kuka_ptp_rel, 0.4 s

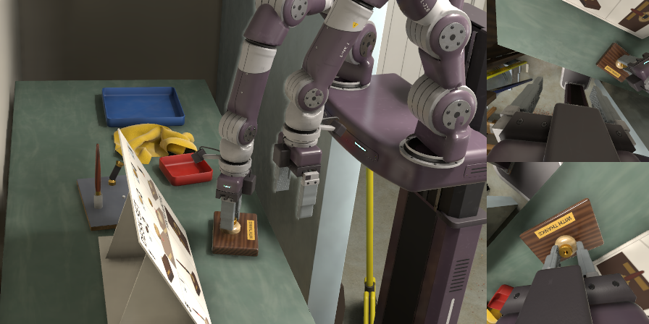R joints -26 38 38 88 0 15 -117, 392 -29 902, 0 0 -100, 62 79 0, 34. L joints -3 15 13 127 0 24 3, 352 173 1068, 0 0 -100, 0 -100 0, 94. Torso joints 825. Base. Camera 1005 1367 1847, -37 -81 -46, -92 37 8

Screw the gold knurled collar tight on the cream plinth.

R: PTP_REL {A1 -0.07, A2 -0.11, A3 0.16, A4 -0.22, A5 0.37, A6 0.55, A7 -44.41}
R: GRIP(0.0)
L: PTP_REL {A1 0.05, A2 0.02, A3 0.00, A4 -0.02, A5 0.03, A6 0.00, A7 -0.08}
